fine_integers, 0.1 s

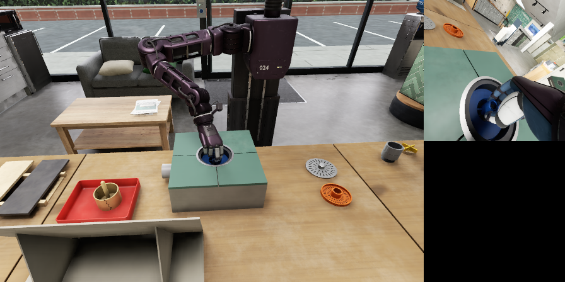R 434 -260 87, 0 0 -100, 93 37 0, 13, tips 11 25 104, 19 52 106, 4 49 105, -8 36 47, -18 36 43. Base. Camera 1027 -313 567, -82 6 -57, 8 100 -1
43418,-25976,8731,17561,26035,29,1295,1145,2472,10423,1931,5165,10608,436,4889,10514,-842,3620,4684,-1818,3551,4291,0,0,0

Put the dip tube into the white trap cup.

43413,-25959,8609,17575,26035,35,37,1597,4894,9530,1676,3424,9852,417,3937,10108,-857,3549,4724,-1786,3555,4301,4,-20,-1
